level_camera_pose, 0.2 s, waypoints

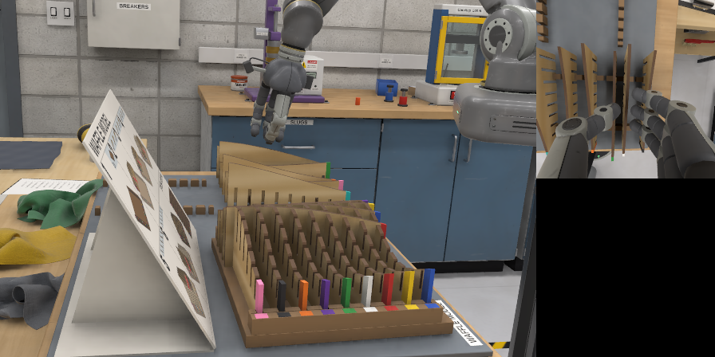R 17 289 1455, -22 98 3, -15 -6 99, 16, tips 0 -21 176, 30 18 178, 0 19 178, -30 19 178. Base. Camera 428, 1 27 96, 100 -5 0
R504572614478598503485494599016t500500500i500500500m500500500r500500500 B500500500

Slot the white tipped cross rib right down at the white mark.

R504573615478597503485493599016
